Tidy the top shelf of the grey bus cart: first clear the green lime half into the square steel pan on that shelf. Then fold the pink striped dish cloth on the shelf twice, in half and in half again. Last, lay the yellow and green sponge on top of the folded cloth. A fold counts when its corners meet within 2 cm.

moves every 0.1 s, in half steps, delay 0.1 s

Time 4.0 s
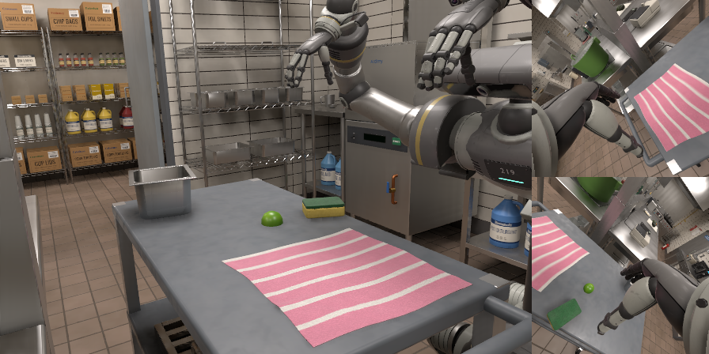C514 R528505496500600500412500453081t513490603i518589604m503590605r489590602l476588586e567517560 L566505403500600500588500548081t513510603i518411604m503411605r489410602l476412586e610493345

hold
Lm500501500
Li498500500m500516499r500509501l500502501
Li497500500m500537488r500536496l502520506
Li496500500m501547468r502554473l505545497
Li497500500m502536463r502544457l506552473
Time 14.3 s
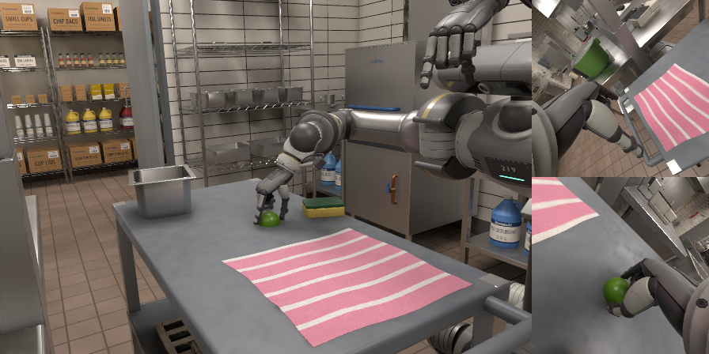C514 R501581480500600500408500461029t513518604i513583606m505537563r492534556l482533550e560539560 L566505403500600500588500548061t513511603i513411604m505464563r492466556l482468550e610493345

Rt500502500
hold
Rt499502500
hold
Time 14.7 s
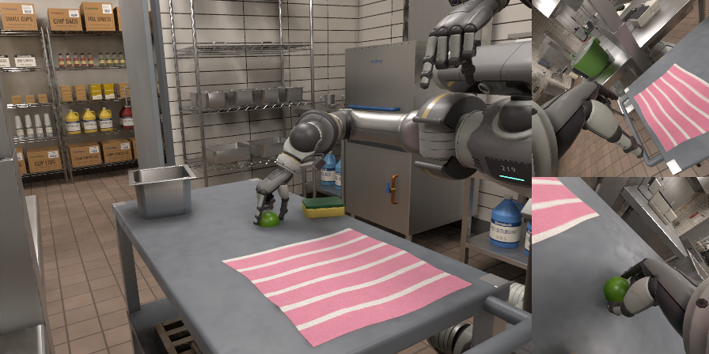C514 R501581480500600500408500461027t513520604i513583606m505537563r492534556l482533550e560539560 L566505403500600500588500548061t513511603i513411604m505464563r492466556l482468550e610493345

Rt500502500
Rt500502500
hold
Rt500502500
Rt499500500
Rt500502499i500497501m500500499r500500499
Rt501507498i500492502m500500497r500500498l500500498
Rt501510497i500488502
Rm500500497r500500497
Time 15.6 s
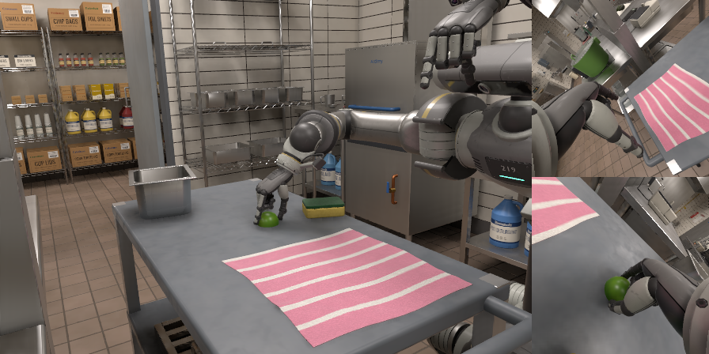C514 R501581480500600500408500461024t513523604i513582606m505537561r492534555l482533550e560539560 L566505403500600500588500548061t513511603i513411604m505464563r492466556l482468550e610493345

R500498500i500491502m500500497l501500498
R500482500r500500498
R500460500m500500497r500500498l501500498
R500434500r500500498l500500498
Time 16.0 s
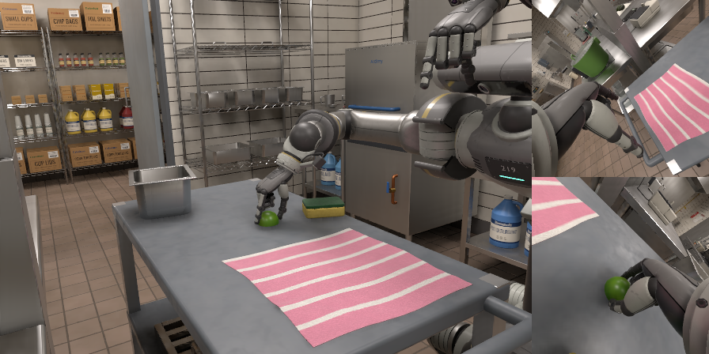C514 R501580480500600500408500461022t513524604i513581606m505537558r492534552l483533547e559539560 L566505403500600500588500548061t513511603i513411604m505464563r492466556l482468550e610493345

R498412501
R496400501m500500498r500500498l500500498
R488398503
R467410515500502500500
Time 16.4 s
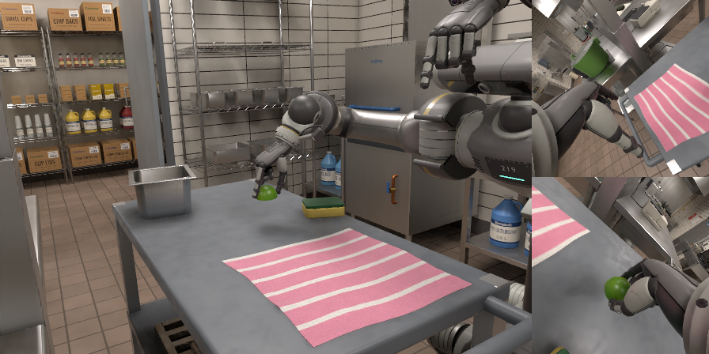C514 R501562480500600500408500461022t513524604i513581606m505537555r492534550l482533545e557537558 L566505403500600500588500548061t513511603i513411604m505464563r492466556l482468550e610493345

R441428528t500508498m500501498r500501498l500501499
R419456538500502500500
R408482543500504500500e477490485
R402496545500504500500
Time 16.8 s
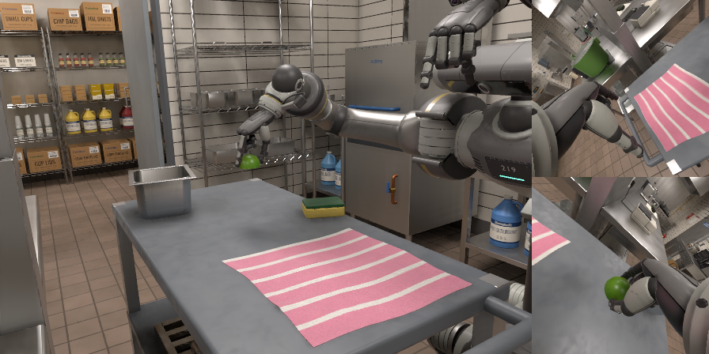C514 R489547485500600500407500462023t513524604i513581606m505538553r492535548l482534544e552536554 L566505403500600500588500548061t513511603i513411604m505464563r492466556l482468550e610493345

R402498545501504502500
R403502547502504499500r499501499l500501499
R401502547500504500500
R400500546501504502500
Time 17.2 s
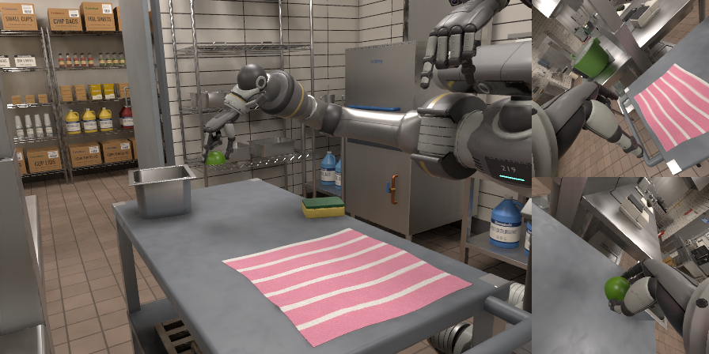C514 R469546495501600500406501465023t512524604i513581606m505538553r492535548l482534543e546534549 L566505403500600500588500548061t513511603i513411604m505464563r492466556l482468550e610493345

R402500545501504502500
R402500545501504502500e456482444
R404500544501504502500
R419500538501504502500
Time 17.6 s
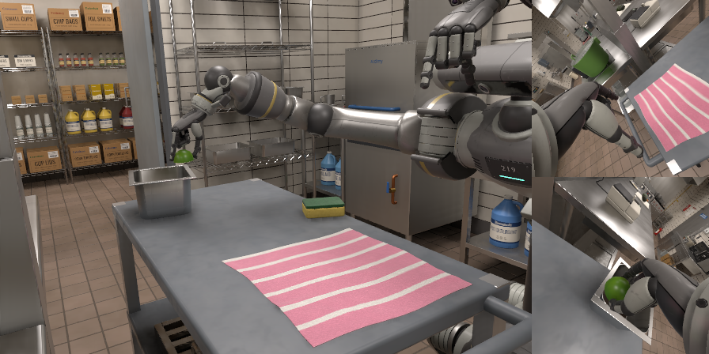C514 R447546505501600499406501467023t512524604i513581606m505538553r491536547l482535542e537532538 L566505403500600500588500548061t513511603i513411604m505464563r492466556l482468550e610493345

R437502527501504502500
R447502525
R461514517
R477526508502502501500
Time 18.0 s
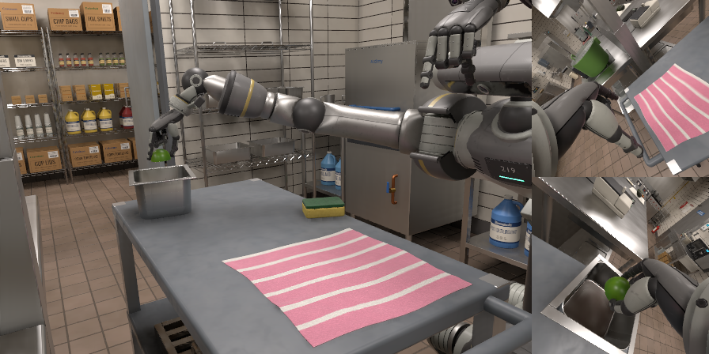C514 R433547513501600499405500469023t512524604i513581606m505538553r491536547l482535542e528527522 L567505404500600500588500548061t513511603i513411604m505464563r492466556l482468550e610493345

R489522505
R497508503
hold
hold
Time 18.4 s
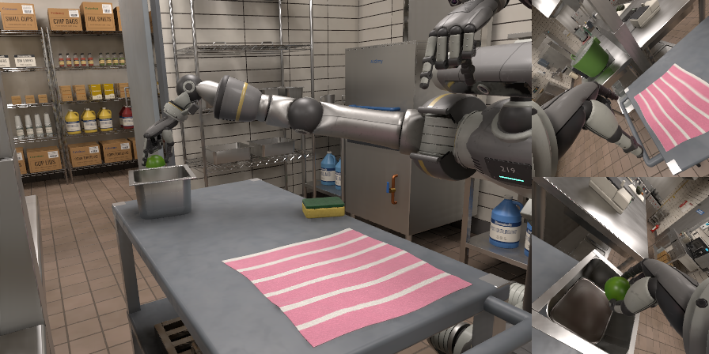C514 R430551514500600500405500470023t512524604i513581606m505538553r491536547l482535542e526527518 L566505403500600500588500548061t513511603i513411604m505464563r492466556l482468550e610493345

R499518496
R498540494
R498558492500498500500
R498570494
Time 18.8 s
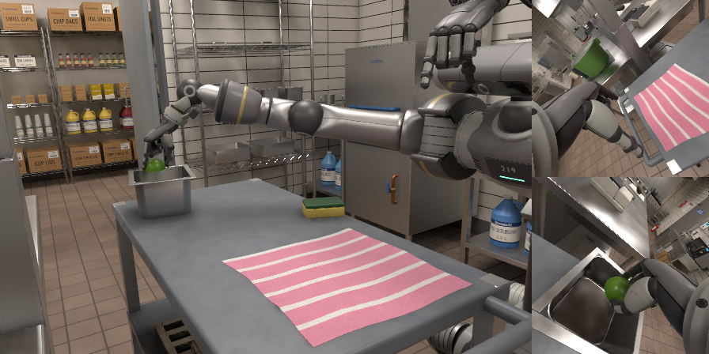C514 R430555513500600500405500470023t512524604i513581606m505538553r491536547l482535542e526530520 L566505403500600500588500548061t513511603i513411604m505464563r492466556l482468550e610493345

R499576496
R500574500
R499566498
R500556500t500507498i500493501r500501500e505518509
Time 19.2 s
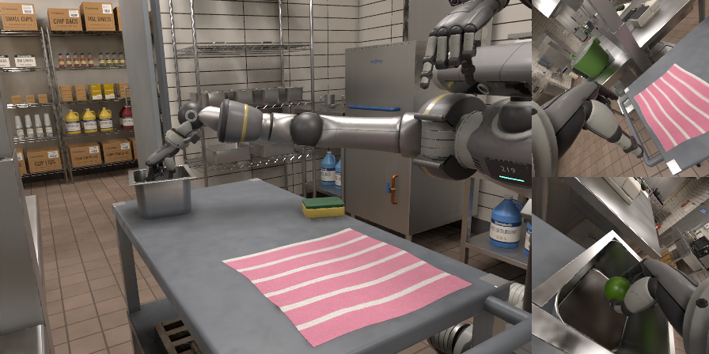C514 R429570512500600500405500469023t512524604i513581606m505538553r491536547l482535542e527538524 L566505403500600500588500548061t513511603i513411604m505464563r492466556l482468550e610493345

R500540500
R500524500
R500512500
R500504500
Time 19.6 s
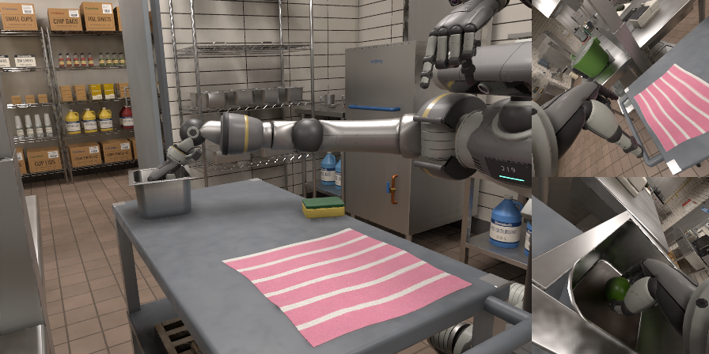C514 R429579512500600500405500469023t512524604i513581606m505538553r491536547l482535542e528541525 L566505404500600500588500548061t513511603i513411604m505464563r492466556l482468550e610493345

hold
hold
Rt501504500i500496501
Rt500499500i500499500
Ri500501500
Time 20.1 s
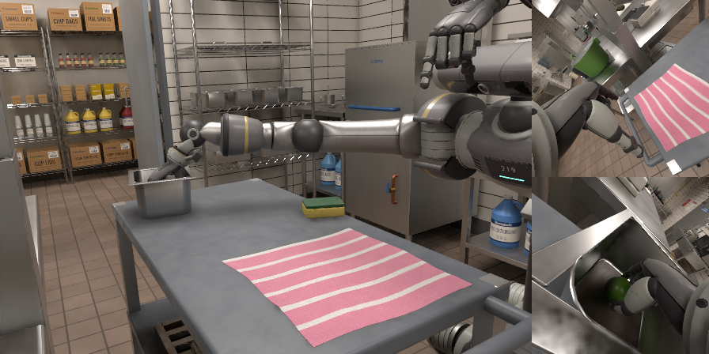C514 R429580512500600500405500469023t512524604i513582606m505538553r491536547l482535542e528542525 L566505403500600500588500548061t513511603i513411604m505464563r492466556l482468550e610493345

hold
Rt500500499i500501500
Rt500499500i500501500
Rt500498500
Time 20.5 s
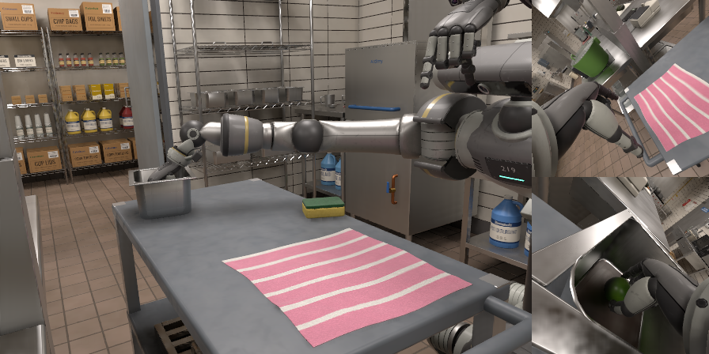C514 R429580512500600500405500469026t512522603i513583606m505538553r491536547l482535542e528542525 L566505403500600500588500548061t513511603i513411604m505464563r492466556l482468550e610493345

hold
Rt500496501i500502500m500499502r500500501l500500501
Rt500491501m500499506r500500503l500498504
Rt501488501m500498506r500499503l500499503
Rt501486500m500499506r500498506l501498503
Ri500499500m500500504l501500504
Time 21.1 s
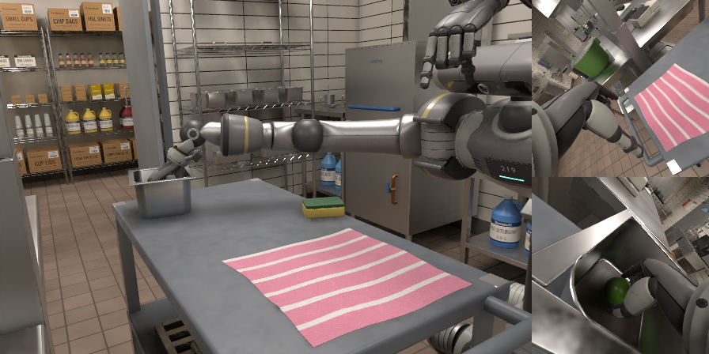C514 R429580512500600500405500469034t512514605i513585605m505536558r491536550l482533545e528542525 L566505403500600500588500548061t513511603i513411604m505464563r492466556l482468550e610493345

Rt500494500i500498501m500501503r500500503
Rt500497500i500498500r500500502
Ri500497500l500500501
Ri500497500
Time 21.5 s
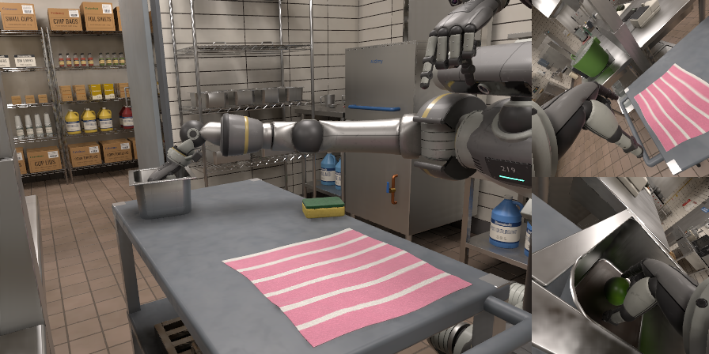C514 R429580512500600500405500469044t513504605i513583606m505537562r491535554l482533549e528542525 L566505403500600500588500548061t513511603i513411604m505464563r492466556l482468550e610493345

hold
Rl500500501
Rt500499500
R500486500t500502500i500496500 Lt500496501i500503501
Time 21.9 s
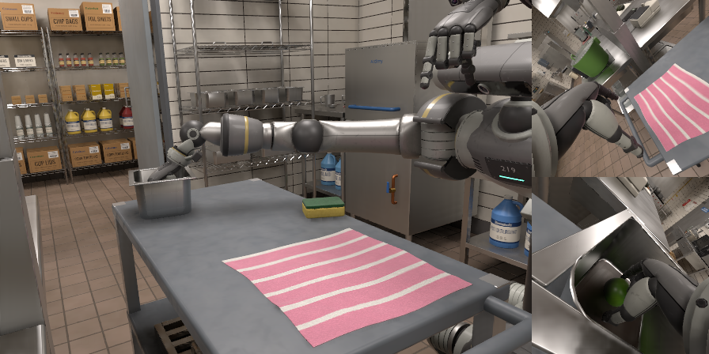C514 R429580512500600500405500469043t513503605i513581605m505537562r492534555l482533550e528542525 L566505403500600500588500548061t513511603i513411604m505464563r492466556l482468550e610493345

R500462500t500504500i500493500 Lt500493501i500507501
R499430498i500490500 Lt500490501i500510501
R500404500t500503500i500496500 Lt500490500i500510500
R503392497t500503500i500496500 L499502498t500489500i500510500
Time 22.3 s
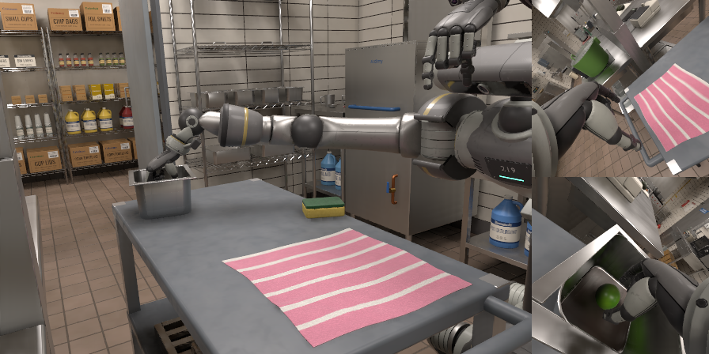C514 R429569512500600500405500469036t513506605i513572605m505537562r492534555l482533550e528539524 L566505403500600500588500548048t513502605i513420605m505464563r492466556l482468550e610493345

R507390494500500500500t500501500 L498506499t500495500i500506500
R522412482498498501500t500505500i500493500m500500499r500500499l500500499 L495516495t500495500i500506500
R543444466498498499500t500501500i500499500m500500501r500499501l501500500e523488546 L489530491502500501500t500494500i500505500m500500499l500499499
R556470456497498497500t500503500i500497500m500500501 L484540488505500503500t500499500i500502500l500499500
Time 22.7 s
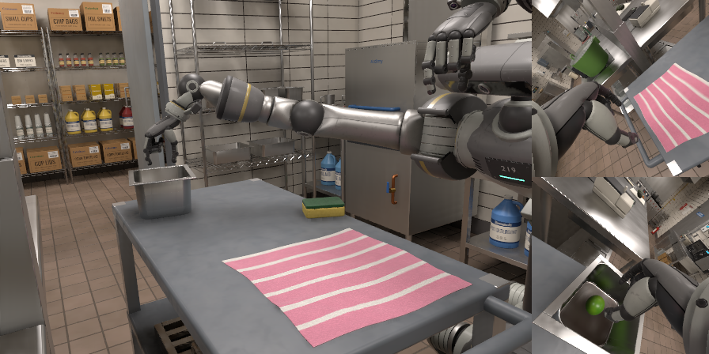C514 R433549509500600499405499469030t513510605i513568606m505537562r492534555l482533550e527529522 L566507403500600500588500548035t513494604i513429605m505464563r492466556l482468550e610494345

R569486442495496497500t500499500i500502500r500500501 L481550484505500503500i500502500
R582500434493494498500 L480558480505500503500t500499500i499500500
R586508433493494498500 L478562481505502503500t500499500
R587506431493496498500 L478562481505502503500t500498500i500499500
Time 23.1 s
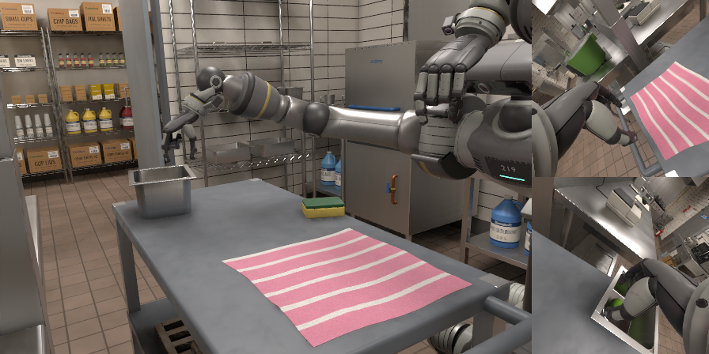C514 R448546497501600496406500466031t513510605i513569606m505537563r492534556l483533550e534532535 L561519399498600504588500548032t513492604i513431605m505464562r492466556l482467550e610502339

R586506429493496496500 L478562479505500503500
R586506429493494496500e522500527 L478560479505500503500
R586508429493494496500 L478560481505502503500
R586510429495496497500 L478562481505502503500e513542478
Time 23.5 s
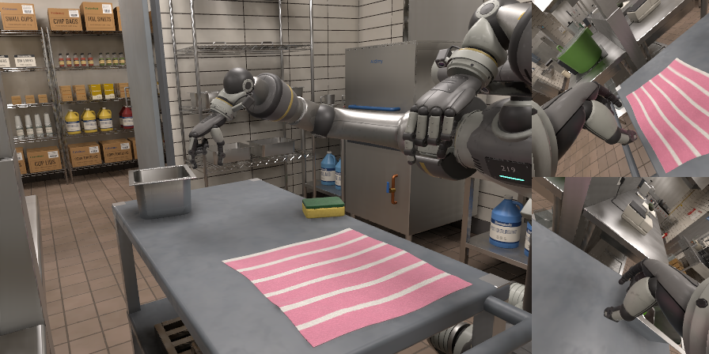C514 R467548481503600492407500462031t513509605i513569606m505537563r492534556l483533550e540534543 L556532395496600508588500547031t513491604i513430605m505464562r492466556l482467550e610512334

R585516431495496497500 L478562481507500504500
R585520431493494496500 L480560480
R583526432493494496500 L478560481505500503500
R582530434495496495500 L478558481505500503500
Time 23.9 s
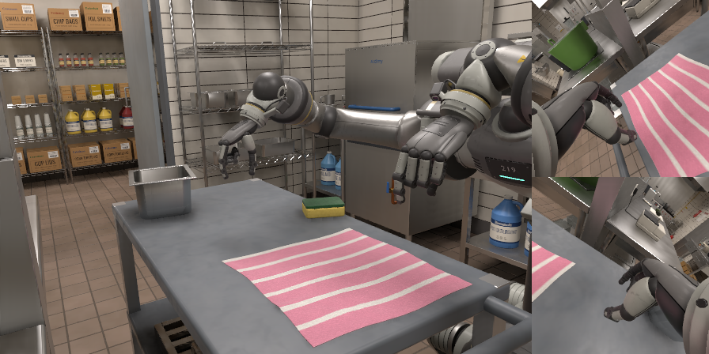C514 R485551466505599487409500459031t513509605i513569606m505537563r492534556l483533550e542535546 L552545391494599512589500546031t513491604i513430605m505464562r492466556l482467550e613522330

R580536435495496497500 L480558480505500503500
R580540435495494497500 L481558482505502503500
R578544435495494497500e485502483 L479556483505502503500e518536489
R575544438495496497500e482500480 L479554483505500503500e516530491
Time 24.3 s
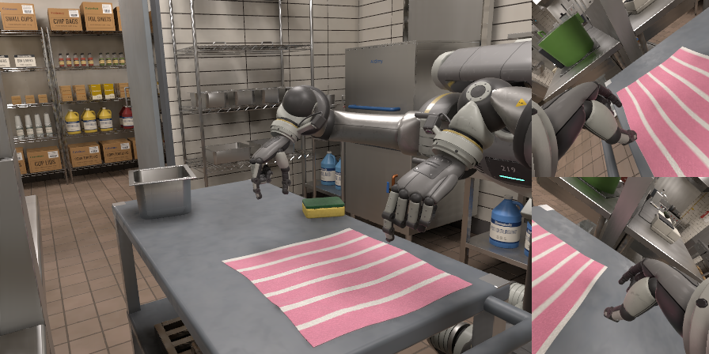C514 R503559451508598484410500456031t513509605i513569606m505537563r492534556l483533550e541537544 L547558388492598516589500545031t513491604i513430605m505464562r492466556l482467550e615531327

R561534450495498497500 L486542485505500503500
R543526466497498497500 L489532491
R520514482 L493516496501500502500
R507504496
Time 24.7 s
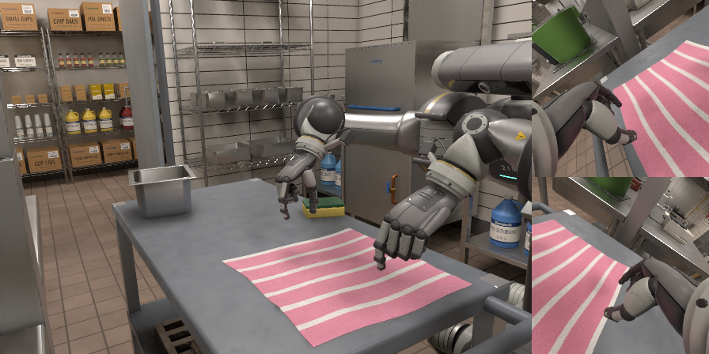C514 R514566442510598482411500455031t513509605i513569606m505537563r492534556l483533550e537537540 L544566385491598518589500545031t513491604i513430605m505464562r492466556l482467550e618537325

hold
R500500500
R500504500 L500504500
R500516500 L500516500
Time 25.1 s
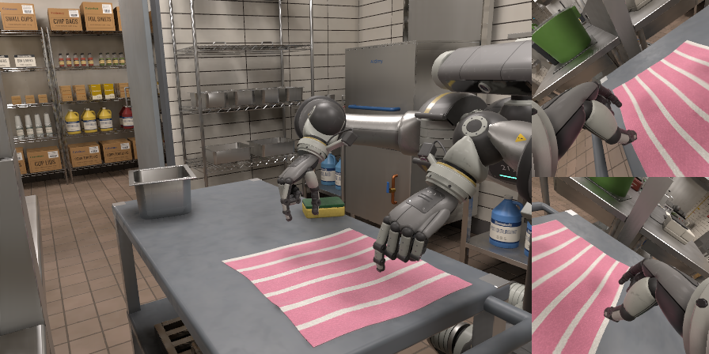C514 R515566441510598482411500455031t513509605i513569606m505537563r492534556l483533550e537537539 L544566385490598518589500545031t513491604i513430605m505464562r492466556l482467550e618538325

R500530500 L502530499
R500544500 L502546499
R501552502 L501552502
R501546502 L501546502
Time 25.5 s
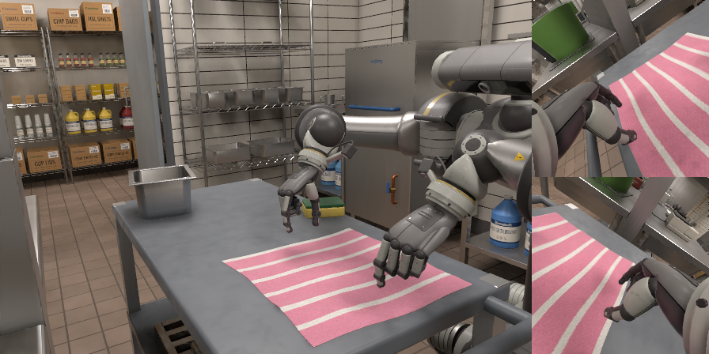C514 R515574442510598482411500455031t513509605i513569606m505537563r492534556l483533550e537539540 L544574385491598518589500545031t513491604i513430605m505464562r492466556l482467550e618541325

R500536500 L500536500
R500526500 L500526500e503508497
R500518500 L500518500
R500510500 L500508500
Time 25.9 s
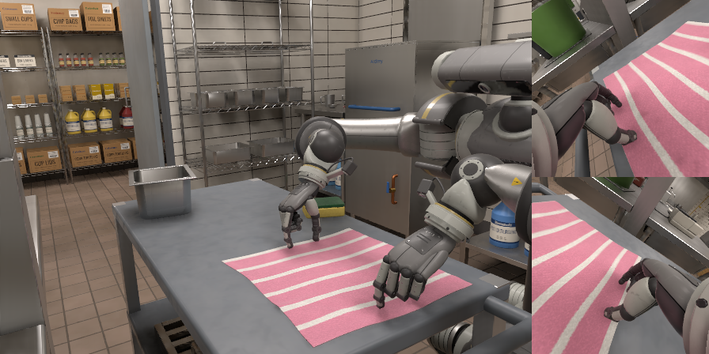C514 R515581442510598482411500455031t513509605i513569606m505537563r492534556l483533550e538542540 L544581385491598518589500545031t513491604i513430605m505464562r492466556l482467550e619545325

hold
hold
hold
R500502500 L500504500
R500504500 L500506500
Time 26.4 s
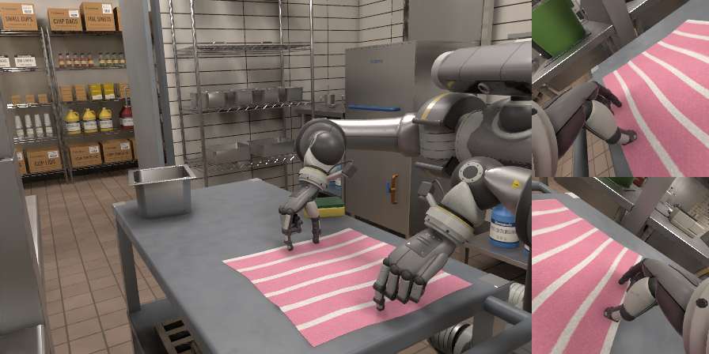C514 R515582442510598482411500455031t513509605i513569606m505537563r492534556l483533550e538543540 L544582385490598518589500545031t513491604i513430605m505464562r492466556l482467550e619546325

hold
hold
Rt500504500i500497500 Lt500497500i500504500
Rt500505500i500495500 Lt500495500i500505500
Li500505500
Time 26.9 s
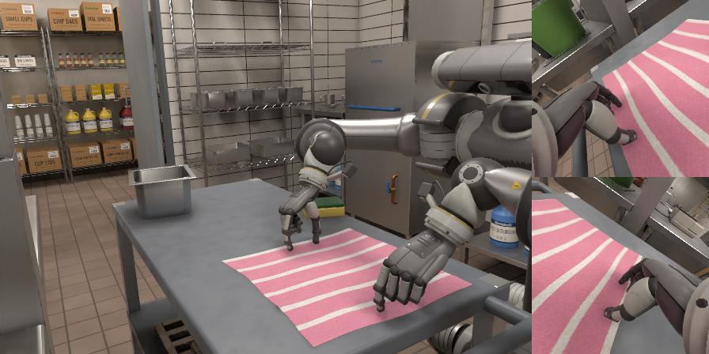C514 R515582442510598481411500455031t513510605i513569606m505537563r492534556l483533550e538543540 L544582385491598518589500545031t513491604i513431605m505464562r492466556l482467550e619546325

Rt500505500i500495500 Li500505500
Ri500495500 Lt499496500i500505500
Rt500504500i500495500 Lt499496500
Rt499504500i499495500 Lt499496500i500505500
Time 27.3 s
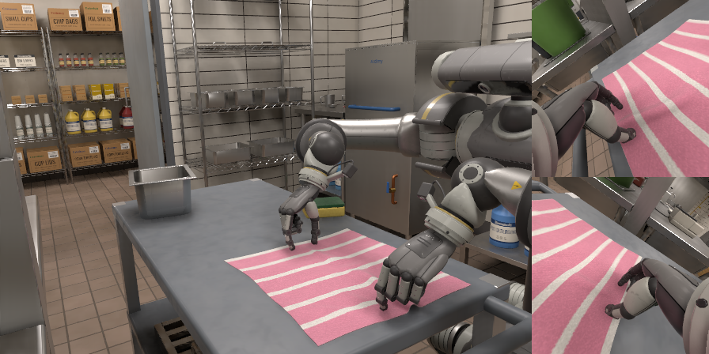C514 R515582442510598481411500455024t513514605i513564606m505537563r492534556l483533550e538543540 L544582385490598518589500545025t513487605i513436605m505464562r492466556l482467550e619546325

Rt499504500i499494500 Lt500495500
Rt499505500i500494500 Li500504500
Rt499505500i500493500 Lt499495500i499505500
Rt500505500i501493500 Lt499495500i500505500
